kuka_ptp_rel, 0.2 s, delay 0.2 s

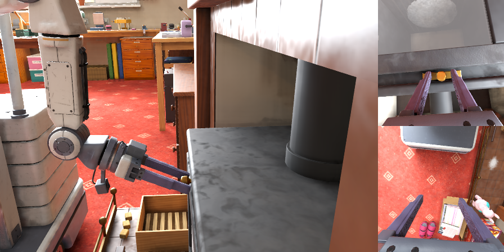R joints -39 25 123 0 32 39, 555 42 692, 0 0 -100, 0 100 0, 80. L joints 73 68 117 16 -69 1, 376 721 576, 0 91 -42, -100 0 0, 44. Torso joints 480. Camera 948 713 896, -94 4 -33, 4 100 -2

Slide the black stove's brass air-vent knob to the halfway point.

L: PTP_REL {A1 -0.04, A2 0.06, A3 -0.06, A4 0.03, A5 -0.02, A6 -0.02}
L: GRIP(3.7)
